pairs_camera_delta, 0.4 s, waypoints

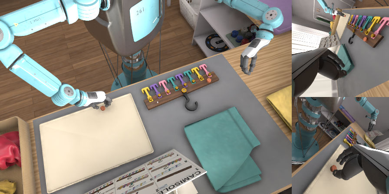R -209 40 949, 5 49 87, 92 -35 15, 27, tips 15 26 124, 24 68 125, 6 68 125. L 454 -118 886, 21 83 51, 86 -41 31, 10, tips 15 -34 124, 21 -59 125, 4 -59 125. Base. Camera 880, -5 -49 -87

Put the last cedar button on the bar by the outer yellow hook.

R: position x=-1 y=+11 z=+19 rotation rx=+0.0 ry=-0.1 rz=+0.0 grip=+1 thumb thumb_x=+0 thumb_y=+0 thumb_z=+0 index index_x=+0 index_y=+0 index_z=+0 middle middle_x=+0 middle_y=+0 middle_z=+0 | L: position x=+0 y=+0 z=+0 grip=+1 thumb thumb_x=+0 thumb_y=+0 thumb_z=+0 index index_x=+0 index_y=+0 index_z=+0 middle middle_x=+0 middle_y=+0 middle_z=+0
